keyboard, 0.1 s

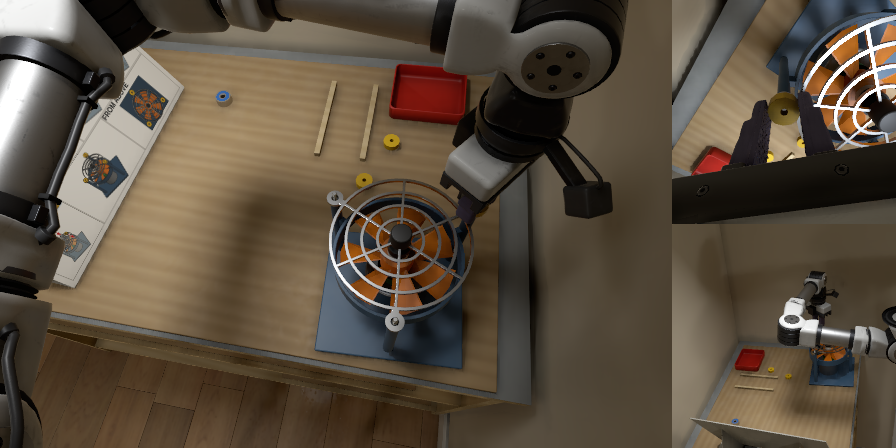R 133 416 228, 0 100 0, -75 0 -66, 26. Base. Camera 605, -6 90 44, 100 6 0

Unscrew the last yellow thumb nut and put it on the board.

> q13 x26
